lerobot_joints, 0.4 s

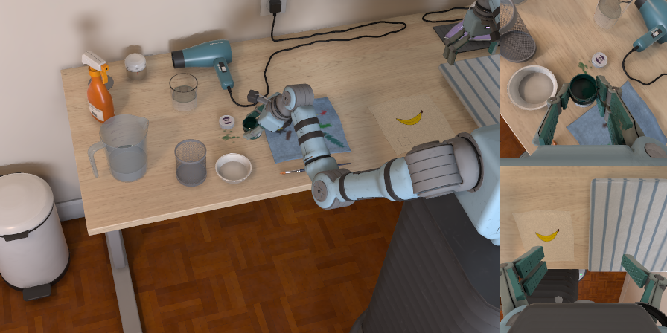R joints 70 0 45 0 -115 0, 553 -212 196, 0 0 -100, 0 -100 0, 120. L joints 31 21 85 3 -86 -129, 537 410 94, 47 32 -83, 78 -58 22, 42. Torso joints 288. Camera -664 817 1415, 62 -21 -76, -28 -96 4
{"right_j1.pos": 69.8, "right_j2.pos": 0.0, "right_j3.pos": 45.3, "right_j4.pos": 0.1, "right_j5.pos": -115.2, "right_j6.pos": 0.1, "right_grip.pos": 100, "left_j1.pos": 30.5, "left_j2.pos": 21.4, "left_j3.pos": 84.6, "left_j4.pos": 2.9, "left_j5.pos": -85.6, "left_j6.pos": -128.7, "left_grip.pos": 35, "t1.pos": 288.0}

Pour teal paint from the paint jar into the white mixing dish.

{"right_j1.pos": 69.7, "right_j2.pos": 0.0, "right_j3.pos": 45.5, "right_j4.pos": 0.0, "right_j5.pos": -115.2, "right_j6.pos": 0.0, "right_grip.pos": 100, "left_j1.pos": 23.4, "left_j2.pos": 33.6, "left_j3.pos": 89.1, "left_j4.pos": 21.1, "left_j5.pos": -88.7, "left_j6.pos": -113.9, "left_grip.pos": 27, "t1.pos": 288.0}
